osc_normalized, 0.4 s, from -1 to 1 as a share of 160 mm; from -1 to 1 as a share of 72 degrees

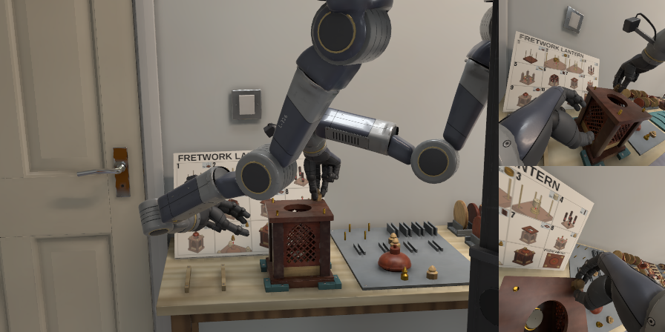R 486 -45 189, 0 0 -100, 50 -87 0, 17, tips 13 30 124, 24 63 125, 6 61 125, -10 43 56, -22 42 51. L 501 166 144, -35 -80 -49, -84 51 -22, 51, tips 15 -14 125, 24 -80 126, 6 -80 126, -10 -40 66, -21 -39 59. Base. Camera -661 887 581, 82 -53 -21, -54 -84 -3

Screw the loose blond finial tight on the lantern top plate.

[0.001, 0.003, 0.000, 0.001, -0.003, -0.048, 0.96, 0.008, 0.001, -0.005, 0.000, 0.000, 0.000, 0.000, 0.000, 0.000, 0.000, 0.000, 0.000, 0.000, 0.000, 0.000, 0.000, 0.000, 0.000, 0.000, 0.000, 0.000, -0.07, 0.000, 0.000, 0.000, 0.000, 0.000, 0.000, 0.000, 0.000, 0.000, 0.000, 0.000, 0.000, 0.000, 0.000, 0.000, 0.000, 0.000, 0.000]
